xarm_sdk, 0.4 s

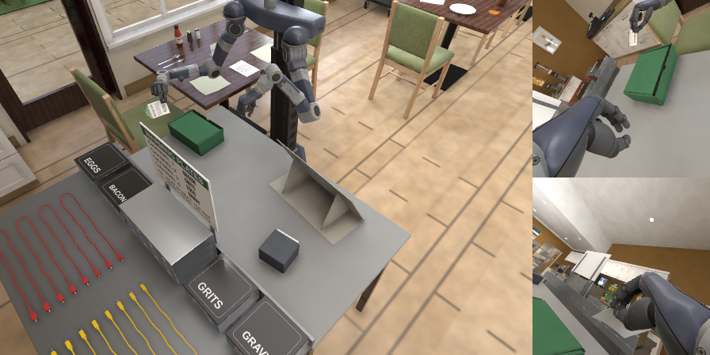R 618 -195 965, 55 71 -45, 32 31 89, 0, tips 16 43 123, 28 50 124, 9 54 125, -10 43 56, -22 42 51. L 426 215 994, 15 6 -99, -79 61 -9, 9, tips 15 -34 124, 24 -57 126, 6 -59 126, -10 -40 66, -21 -39 60. Base. Camera 1334 1194 2035, -49 -45 -75, -68 73 0
right.set_servo_cartesian([617.6, -195.2, 964.9, 116.6, -3.3, 140.6])
right.set_gripper_position(0)
right.move_thumb(16.0, 42.9, 123.1)
right.move_index(27.5, 50.0, 123.7)
right.move_middle(8.9, 53.9, 124.8)
right.move_ring(-10.4, 43.2, 55.7)
right.move_little(-22.2, 41.9, 51.2)
left.set_servo_cartesian([426.4, 214.6, 993.6, -174.9, 8.0, -126.8])
left.set_gripper_position(83)
left.move_thumb(14.8, -33.7, 124.3)
left.move_index(24.2, -57.4, 126.0)
left.move_middle(6.2, -58.8, 125.5)
left.move_ring(-9.8, -40.1, 65.8)
left.move_little(-21.4, -39.5, 59.5)
base.move(0.0, 0.0, 0.0)

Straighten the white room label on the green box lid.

right.set_servo_cartesian([558.5, -102.2, 975.0, 116.0, -1.1, 158.6])
right.set_gripper_position(1)
right.move_thumb(18.1, 71.0, 108.1)
right.move_index(19.2, 36.3, 116.4)
right.move_middle(4.7, 36.2, 113.9)
right.move_ring(-10.6, 43.5, 55.4)
right.move_little(-21.8, 41.9, 51.3)
left.set_servo_cartesian([476.5, 147.4, 980.1, -174.0, 5.3, -139.7])
left.set_gripper_position(2)
left.move_thumb(14.9, -40.2, 124.3)
left.move_index(23.2, -50.4, 125.0)
left.move_middle(6.2, -51.0, 125.6)
left.move_ring(-9.9, -40.1, 65.9)
left.move_little(-21.1, -39.5, 59.6)
base.move(0.1, 0.2, 0.0)
